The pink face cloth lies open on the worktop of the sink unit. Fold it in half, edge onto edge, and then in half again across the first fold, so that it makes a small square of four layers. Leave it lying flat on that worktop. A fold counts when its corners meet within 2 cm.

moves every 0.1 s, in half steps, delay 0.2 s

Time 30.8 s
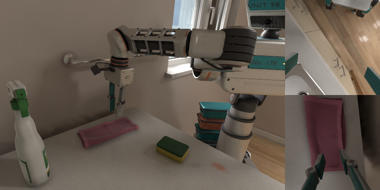C522 R473577399491600503425491566036e558510368 L621556349500600500600500500144e701494373

R473496467502454494500
R473496470502454494500
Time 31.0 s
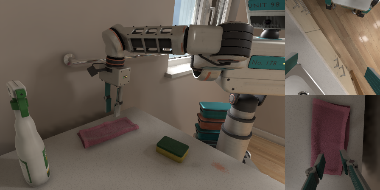C522 R471576396493600503416492554036e556507369 L621556349500600500600500500144e701494373

R473498470502454494500
R473498470502454494500
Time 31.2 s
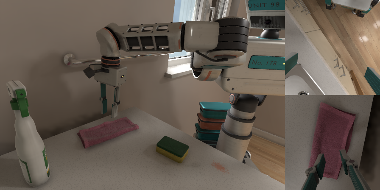C522 R468576394495600503410494542036e554505370 L621556349500600500600500500144e701494373

R472500471504454493500
R472500471504454493500
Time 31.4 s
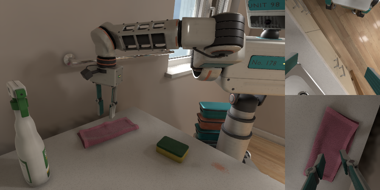C522 R466576391496600503404495529036e551502371 L621556349500600500600500500144e701494373

R470500473501454493500e462490515
R470500473501454493500e463490516
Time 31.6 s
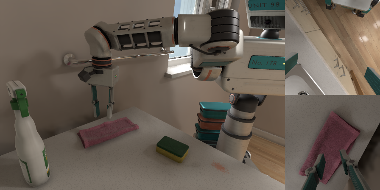C522 R463576389498600504401497515036e548501373 L621556349500600500600500500144e701494373

R470502473502454494500
R469502475502454494500
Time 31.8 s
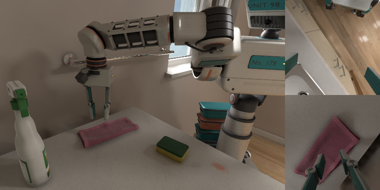C522 R461576386500600505400500501036e545499374 L621556349500600500600500500144e701495373

R469502475502454494500
R468502479502454494500
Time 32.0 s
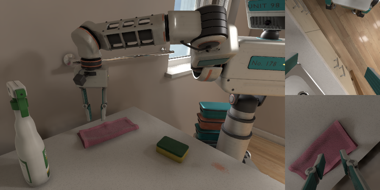C522 R458576384501600506401502487036e541499376 L621556349500600500600500500144e701495373

R468504479502454494500
R467506478502454494500
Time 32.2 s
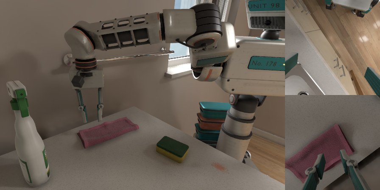C522 R455576382502600507404504474036e538498377 L621556349500600500600500500144e701495373

R467506478502454494500
R470506480502460494500
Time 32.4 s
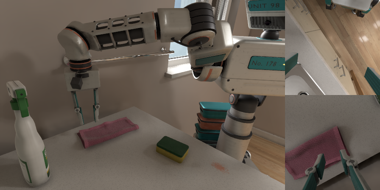C522 R452576380503600508408506461036e534497379 L621556349500600500600500500144e701495373

R476504485501468496500
R485504490500480497500
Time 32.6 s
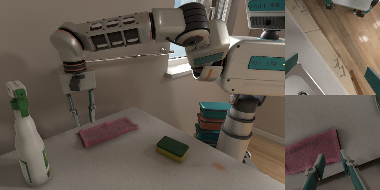C522 R449577378504599510415509448036e530498381 L621556349500600500600500500144e701495373

hold
R498500499
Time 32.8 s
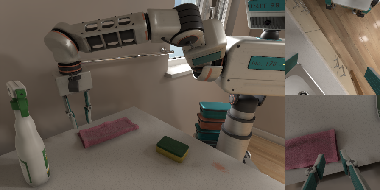C522 R447577377505599511420510441036e527498383 L621556349500600500600500500144e701495373

hold
hold
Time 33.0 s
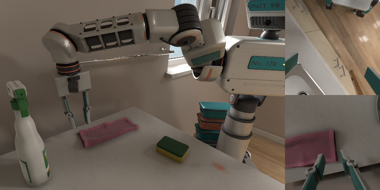C522 R447577377505599510422510439036e526498383 L621556349500600500600500500144e701495373

R503526500500502500500
R505554497502506501500
R507580498502508501500
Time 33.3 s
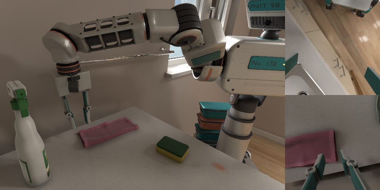C522 R447577377505599510422510439036e526498383 L621556349500600500600500500144e701495373

R507584498
R504568501500504500500
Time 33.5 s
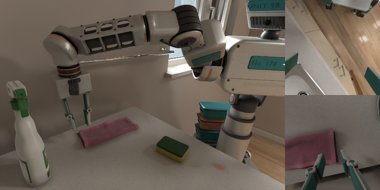C522 R447581377505599510421510440036e526500382 L621556349500600500600500500144e701495373

R505548504500502500486
R508524506
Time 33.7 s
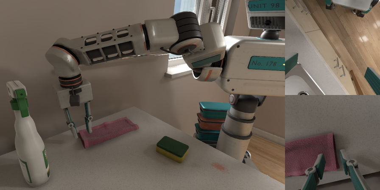C522 R448589376505599511420510441036e526504380 L621556349500600500600500500144e701495373

R511512509499500502472
R515510513
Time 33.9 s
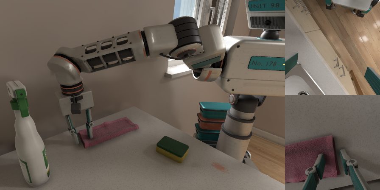C522 R448593376505599511419511442036e526507380 L621556349500600500600500500144e701495373

R514510509500500500493
R514510509500500500495
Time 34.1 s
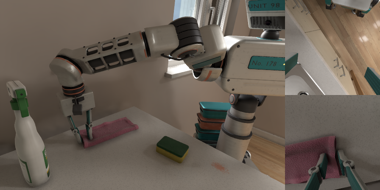C522 R449594377505599511419510442015e527506379 L621556349500600500600500500144e701495373

hold
R506510505
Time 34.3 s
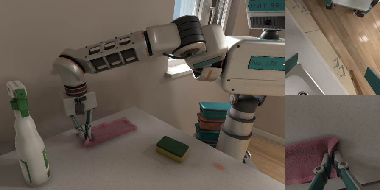C522 R450594378504599510419509442009e528505379 L621556349500600500600500500144e701495373

R505506504
R509496508497500503500
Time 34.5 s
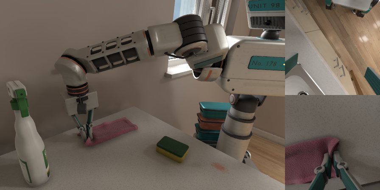C522 R451594378504599510419509442006e529505379 L621556349500600500600500500144e701495373

R517482514495500509500
R534466525489498517500
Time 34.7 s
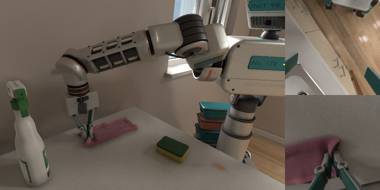C522 R451594379504599510419509442006e529505379 L621556349500600500600500500144e701495373

R548452537487498523500
R558444546485496521500
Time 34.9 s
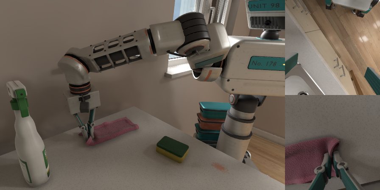C522 R453593379502600509419507442006e532503378 L621556349500600500600500500144e701495373

R559442548489496517500e585420516
R554448545494498511500e565422528
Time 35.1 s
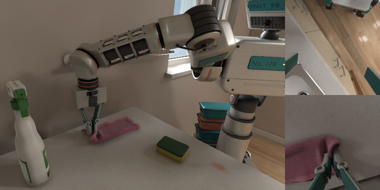C522 R458588383494600503419497441006e543493378 L621556349500600500600500500144e701495373

R549454538499498504500e549426535
R534470525e528448529
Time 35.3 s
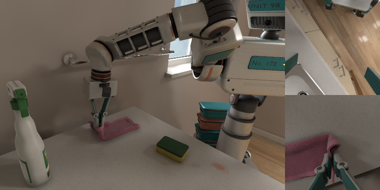C522 R462584386490599500420492440006e547490378 L621556349500600500600500500144e701495373

R518484512
hold
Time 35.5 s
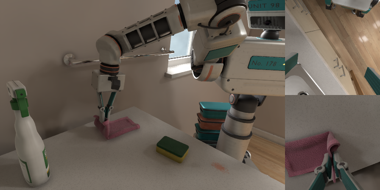C522 R467579391487599499421489440006e553480383 L621556349500600500600500500144e701495373

hold
hold
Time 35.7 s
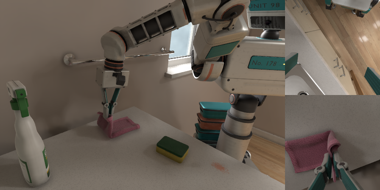C522 R468578392487599499421489440006e553480383 L621556349500600500600500500144e701495373

hold
hold
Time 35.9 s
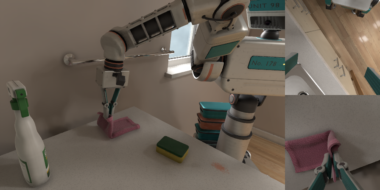C522 R468578391488599500421490440006e553480383 L621556349500600500600500500144e701495373

hold
Re494484513
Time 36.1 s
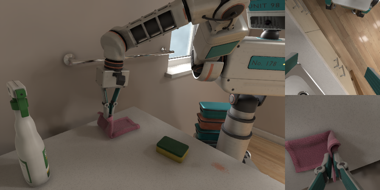C522 R468578391488599500421490440006e553480383 L621556349500600500600500500144e701495373

Re483464533
Re475446552
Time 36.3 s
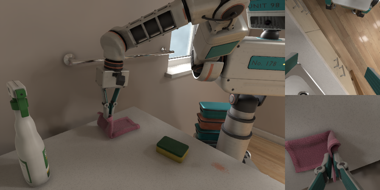C522 R468578391488599500421490440006e553480383 L621556349500600500600500500144e701495373

R499500502e470440561
Re468444564
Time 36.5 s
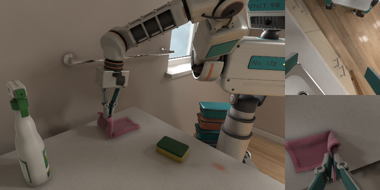C522 R468578391488599500421490440006e551475388 L621556349500600500600500500144e701495373

Re467448566
Re467456566
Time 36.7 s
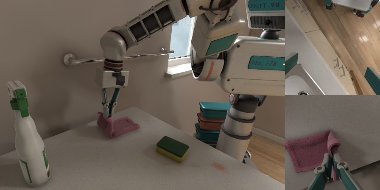C522 R468578392488599500421490440006e550472390 L621556349500600500600500500144e701495373

Re465460564
R502496501e469464563
